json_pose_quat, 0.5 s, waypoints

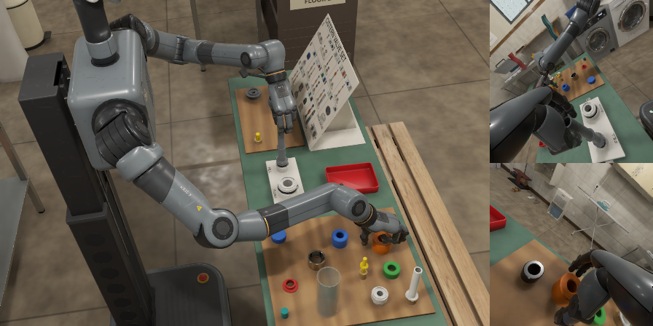R 694 -268 40, 0 0 -100, 100 -2 0, 75, tips 16 1 123, 28 92 125, 6 93 125, -13 40 67. L 481 97 189, -1 2 -100, -21 98 2, 27, tips 16 -25 123, 25 -69 125, 6 -68 124, -13 -42 61. Base. Camera 282 -1166 1310, 4 71 -70, 99 -14 -8
{"right": {"position": [0.694, -0.268, 0.040], "rotation": [0.001, -0.714, -0.700, 0.000], "gripper": 0.075, "thumb": [0.016, 0.001, 0.123], "index": [0.028, 0.092, 0.125], "middle": [0.006, 0.093, 0.125], "ring": [-0.013, 0.040, 0.067]}, "left": {"position": [0.481, 0.097, 0.189], "rotation": [0.005, 0.108, -0.994, -0.008], "gripper": 0.027, "thumb": [0.016, -0.025, 0.123], "index": [0.025, -0.069, 0.125], "middle": [0.006, -0.068, 0.124], "ring": [-0.013, -0.042, 0.061]}, "base": [0.000, 0.000, 0.000]}

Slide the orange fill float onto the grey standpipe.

{"right": {"position": [0.694, -0.269, 0.040], "thumb": [0.017, 0.002, 0.123], "middle": [0.006, 0.092, 0.125]}, "left": {"position": [0.480, 0.096, 0.190], "rotation": [0.002, 0.607, -0.795, -0.006], "thumb": [0.017, -0.025, 0.123], "index": [0.025, -0.068, 0.125], "ring": [-0.013, -0.041, 0.066]}}
